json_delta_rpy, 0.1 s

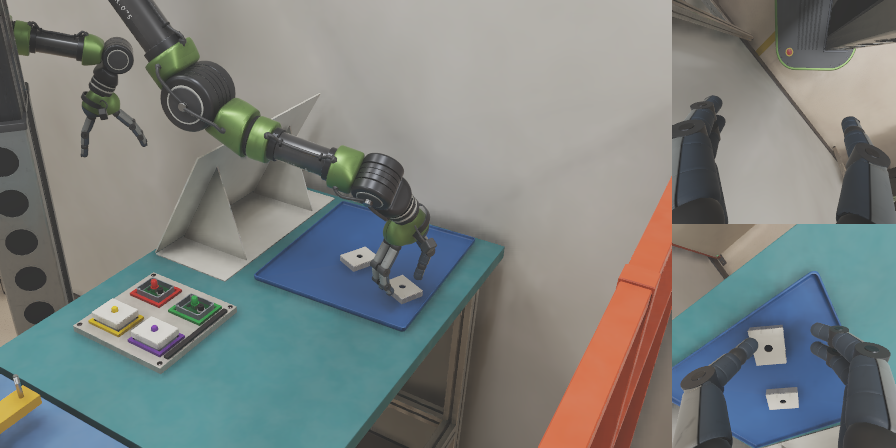R 568 -535 924, -1 0 -100, -97 -23 1, 58, tips 0 -38 145, 12 37 147, -12 37 147. L 100 219 945, 12 -1 -99, -99 9 -12, 126, tips 0 75 145, 12 -74 147, -12 -74 147. Base. Camera 74 -1545 1695, 29 81 -50, 94 -33 1

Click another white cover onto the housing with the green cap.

{"right": {"position": {"x": 4.0, "y": 8.4, "z": -4.5}}, "left": {"position": {"x": -0.1, "y": 0.3, "z": -0.1}}}
